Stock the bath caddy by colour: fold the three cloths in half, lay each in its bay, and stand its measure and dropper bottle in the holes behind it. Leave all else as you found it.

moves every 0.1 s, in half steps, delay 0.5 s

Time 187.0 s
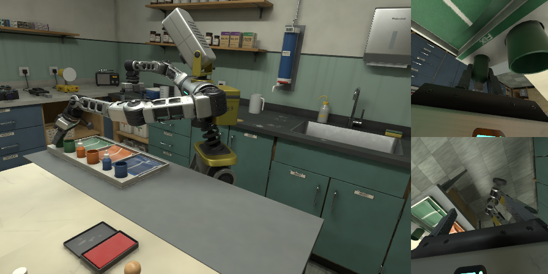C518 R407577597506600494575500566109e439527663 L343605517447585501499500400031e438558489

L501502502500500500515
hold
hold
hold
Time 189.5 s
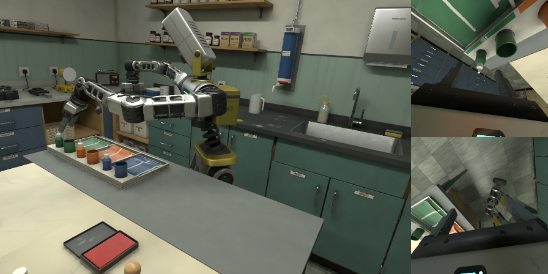C518 R407577597506600494575500566109e439527663 L358585518453588500499500400072e440550474

L578488519499498487500
L579488521499498485505e503492492
L580488523501500485500e504476488
L580490523501500487505e503462486
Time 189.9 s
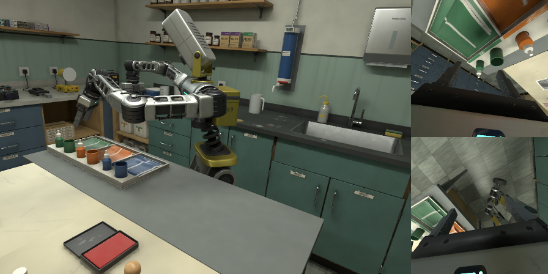C518 R407577597506600494575500566109e439528663 L373580520461592501499500400081e442549468

L581494522499498487500e506458487
L583492526499498487505e504458494
Re503496501 L584494528501498487500e503462497
L585494527501500485504e503466501
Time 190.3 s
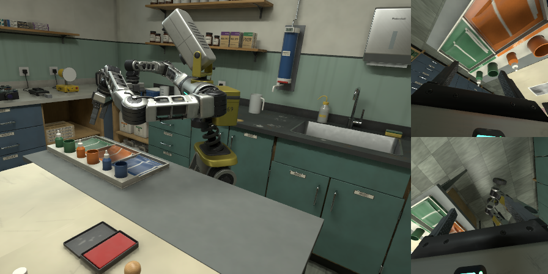C518 R407577597506600494575500566109e439527663 L390577524469595500500500400091e443547466

L588494528501500485500e503458503
L589498530501498487504e501466508
L582498528500498489500
L571500524500500489500
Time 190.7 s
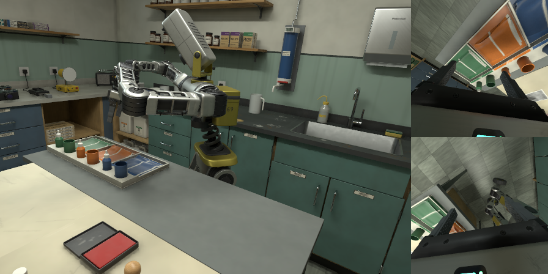C518 R407577597506600494575500566109e439528663 L407576529477597499501500400101e444539464

L550500517501500491500
L530500512
L516500507
L505500502
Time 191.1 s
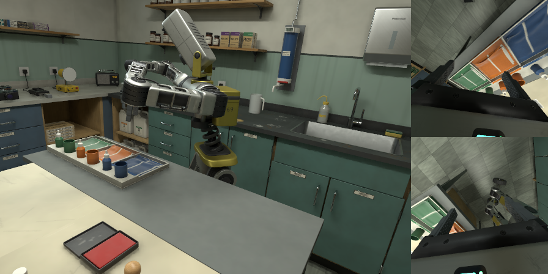C518 R407577597506600494575500566109e439527663 L425575535486599500502500400109e444532465

hold
hold
hold
hold
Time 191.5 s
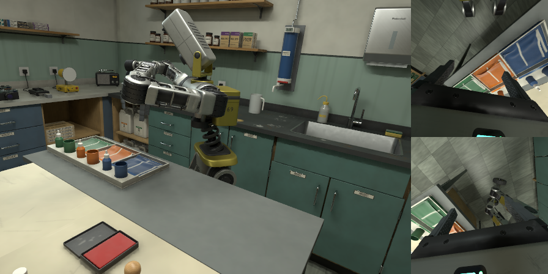C518 R407577597506600494575500566109e439527663 L435575538491600500502500400109e443532467

hold
hold
hold
hold
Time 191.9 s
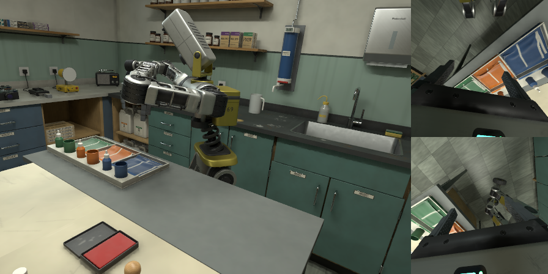C518 R407577597506600494575500566109e439527663 L435575538491600500502500400109e443532467

hold
hold
hold
hold
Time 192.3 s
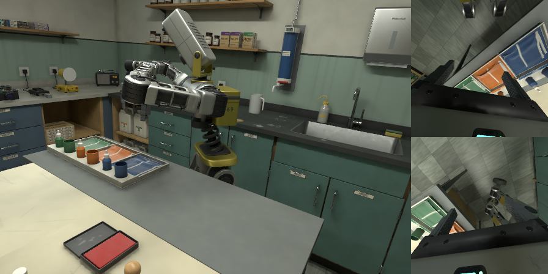C518 R407577597506600494575500566109e439527663 L435575538491600500502500400109e443532467

done
